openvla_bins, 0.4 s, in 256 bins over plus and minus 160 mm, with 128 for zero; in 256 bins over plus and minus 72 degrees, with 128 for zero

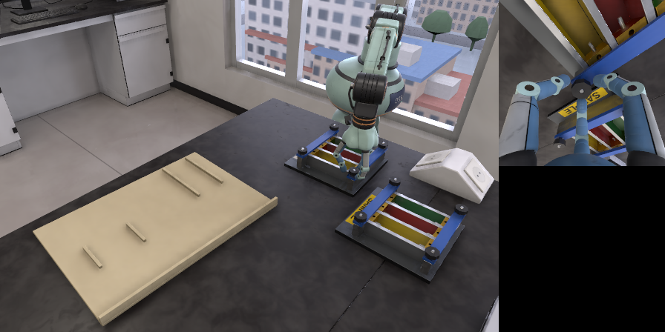R 303 11 1109, 0 82 58, 94 19 -28, 40, tips 0 -28 147, 24 14 147, -25 14 147. Base. Camera 733, 0 -82 -58

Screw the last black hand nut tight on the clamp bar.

128 128 128 128 59 80 60 128 133 128 125 126 128 132 125 128 128 128 128
